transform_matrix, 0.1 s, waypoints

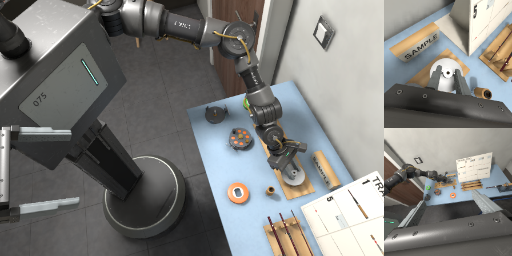R 367 -160 629, 54 61 -58, 75 -66 -1, 110. L 734 248 66, 63 -12 -76, -20 -98 -1, 31. Base. Camera 643 -173 999, -31 39 -87, 87 49 -9
right matrix: 0.392 0.748 0.535 0.367 0.432 -0.663 0.611 -0.160 0.813 -0.008 -0.583 0.629; gripper: 0.110
left matrix: 0.748 -0.198 0.633 0.734 -0.156 -0.980 -0.123 0.248 0.645 -0.007 -0.764 0.066; gripper: 0.031
base: 0.000 0.000 0.000

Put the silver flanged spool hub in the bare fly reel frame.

right matrix: 0.391 0.748 0.536 0.366 0.432 -0.663 0.611 -0.160 0.813 -0.007 -0.583 0.629
left matrix: 0.747 -0.188 0.638 0.710 -0.141 -0.982 -0.125 0.257 0.650 0.004 -0.760 0.078; gripper: 0.000
